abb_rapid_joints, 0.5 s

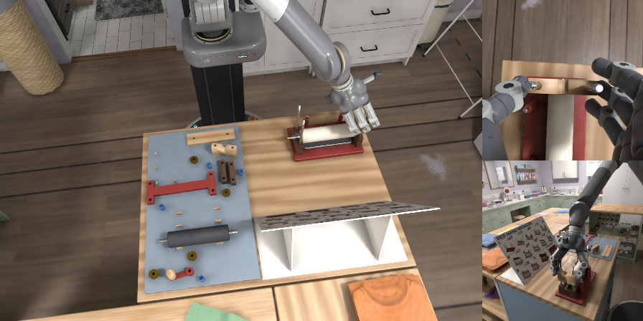R joints 0 35 45 113 -6 26 29, 454 435 146, 0 50 -87, 100 -1 0, 80, tips 0 -53 176, 30 43 178, 0 51 178, -30 43 178. Torso joints 806. Base. Camera 1158 -5 1055, -54 4 -84, 13 99 -4
MoveAbsJ [0.0,34.7,45.2,113.2,-5.8,25.5,29.0], vmax, fine, tool0;
g_MoveTo 80.3;
Set_thumb [0.0,-52.8,176.0];
Set_index [30.3,43.4,177.9];
Set_middle [0.0,50.8,178.0];
Set_ring [-30.3,43.2,177.9];
Set_torso [805.8];
Set_base [0.0,0.0,0.0];

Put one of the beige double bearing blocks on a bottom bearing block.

MoveAbsJ [-1.7,37.6,43.0,114.0,-5.9,21.3,29.6], vmax, fine, tool0;
g_MoveTo 65.1;
Set_thumb [0.0,-50.0,175.9];
Set_index [30.3,43.3,178.0];
Set_middle [0.0,45.3,178.0];
Set_ring [-30.3,43.0,177.9];
